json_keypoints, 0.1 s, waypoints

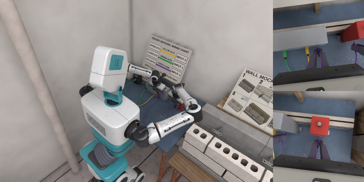R 590 -125 62, 30 9 -95, -1 -100 -10, 13. L 594 41 64, 29 -5 -96, -1 -100 5, 14. Base. Camera -391 -615 1130, 55 52 -66, 69 -72 0
{"right": {"points": [554.4, -136.6, 176.4, 590.2, -108.9, 64.1, 590.0, -142.0, 60.8]}, "left": {"points": [558.6, 46.7, 178.1, 593.6, 24.6, 64.3, 593.8, 58.0, 62.8]}, "base": [0.0, 0.0, 0.000]}

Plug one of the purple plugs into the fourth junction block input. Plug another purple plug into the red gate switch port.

{"right": {"points": [554.4, -137.3, 176.5, 590.2, -115.3, 63.6, 590.0, -135.7, 61.5]}, "left": {"points": [564.2, 47.2, 177.5, 598.7, 31.0, 63.3, 598.8, 51.3, 62.3]}, "base": [-0.1, 0.0, 0.000]}
